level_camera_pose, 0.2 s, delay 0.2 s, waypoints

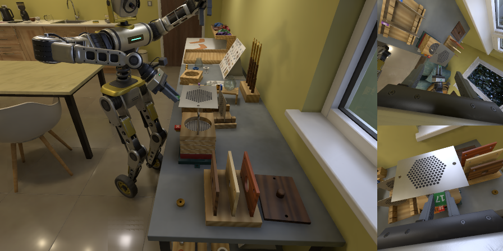R -52 365 766, 71 70 -3, -7 3 -100, 26. L 75 106 1042, 3 82 -58, 32 -56 -77, 75. Base. Camera 653, 0 55 84, 100 0 0
R487591441571570497493503400026 L519527510503582442532444423075 B500500500

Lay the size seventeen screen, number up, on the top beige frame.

R487597441571570497495500400000 L519527510504581442532444424075
